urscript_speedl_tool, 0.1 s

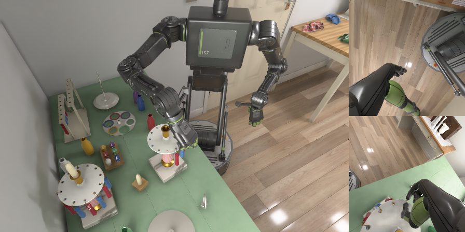R 24 657 473, -21 97 14, 81 25 -53, 4, tips 18 33 107, 18 58 108, 6 45 63, -10 42 56, -22 41 51. L 457 932 887, 17 62 76, -11 -76 64, 96, tips 15 12 123, 21 -106 124, 4 -106 125, -13 -107 122, -28 -104 102. Base. Camera 1630, -1 73 69, 100 1 0

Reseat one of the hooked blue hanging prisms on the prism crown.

speedl(in_tool([0.006, 0.021, -0.022, 0.00, 0.00, 0.00]), a=5) # right
rq_move(255) # right
set_thumb([0.000, 0.000, 0.000]) # right
set_index([0.000, 0.000, 0.000]) # right
set_middle([0.000, 0.000, 0.000]) # right
set_ring([0.000, 0.000, 0.000]) # right
set_little([0.000, 0.000, 0.000]) # right
speedl(in_tool([0.000, 0.000, 0.000, 0.00, 0.00, 0.00]), a=5) # left
rq_move(0) # left
set_thumb([0.000, 0.000, 0.000]) # left
set_index([0.000, 0.000, 0.000]) # left
set_middle([0.000, 0.000, 0.000]) # left
set_ring([0.000, 0.000, 0.000]) # left
set_little([0.000, 0.000, 0.000]) # left
set_base([0.000, 0.000, 0.00])
